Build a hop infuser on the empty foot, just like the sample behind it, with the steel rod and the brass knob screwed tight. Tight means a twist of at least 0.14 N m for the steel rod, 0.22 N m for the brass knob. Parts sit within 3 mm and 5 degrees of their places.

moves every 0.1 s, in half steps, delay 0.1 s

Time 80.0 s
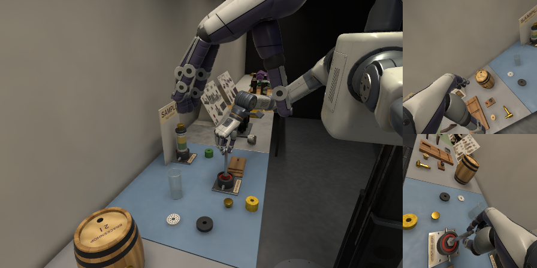C525 R523608439499600498419498441006t515532624i516562625m506544574r490540566l479539559e599576513 L510519314500600500594500466096t515512623i521394624m504394625r487393622l472396602e564537270

R502500501500450500500
R499500502500450500500
R500500500500450500500
R500500500502446501500
R498500499502438501500
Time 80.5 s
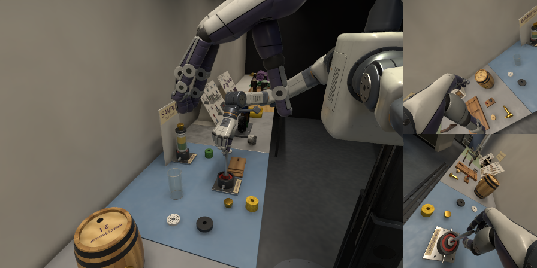C525 R523608439499600497453497412006t515532624i515562625m506544574r490540566l479539559e594571515 L510519314500600500594500466096t515512623i521394624m504394625r487393622l472396602e564537270

R498500499502436501500
R500500500502434501500
R500500500502434501500
R500500500500434500500
R500500500500436500500
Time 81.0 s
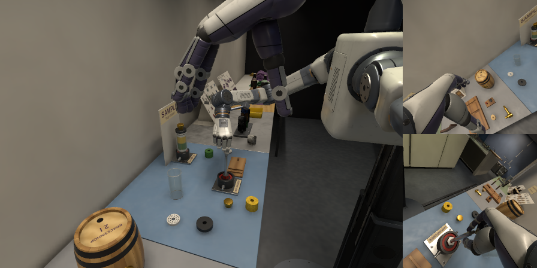C525 R523608439499600498508498400006t515532624i515562625m506544574r490540566l479539559e583567509 L510519314500600500594500466096t515512623i521394624m504394625r487393622l472396602e564537270

R500500500502436501500
R500500500502436501500
R498500499502436501500
R498500499502436501500
R500500500502436501500
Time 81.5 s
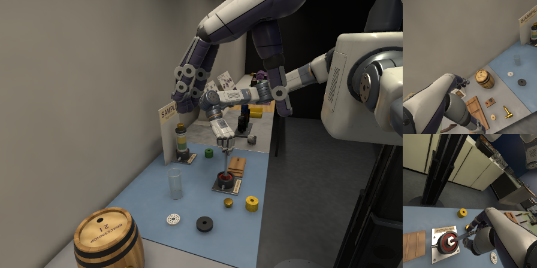C525 R523608439499600498561499421006t515532624i515562625m506544574r490540566l479539559e571563500 L510519314500600500594500466096t515512623i521394624m504394625r487393622l472396602e564537270

R500500500502434501500
R500500500502436501500
R500500500502438501500
R500500500502458501500
hold
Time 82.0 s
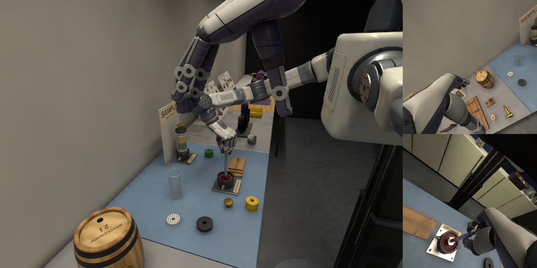C525 R523608439499600498594500466006t515532624i515562625m506544574r490540566l479539559e563559491 L510519314500600500594500466096t515512623i521394624m504394625r487393622l472396602e564537270

R500500500
hold
R500500500500500500500
R500500500
hold
